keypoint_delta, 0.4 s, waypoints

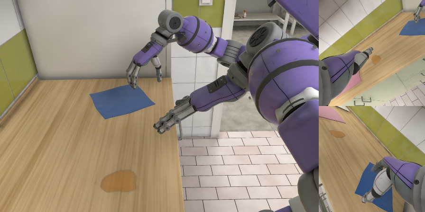R -53 443 851, 0 100 0, -88 0 -47, 83, tips 15 -2 124, 21 95 126, 4 96 125, -12 96 122. L 95 373 483, 0 100 0, 100 0 1, 28, tips 55 -104 75, 26 -140 101, 5 -154 102, -18 -145 97. Camera 1418, -1 54 84, 100 2 0

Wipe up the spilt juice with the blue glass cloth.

R492530496481500491517500510t500515500i500490500m500490500r500487500 L552571545492501499501500501t500500500i500497497m500500500r500500500
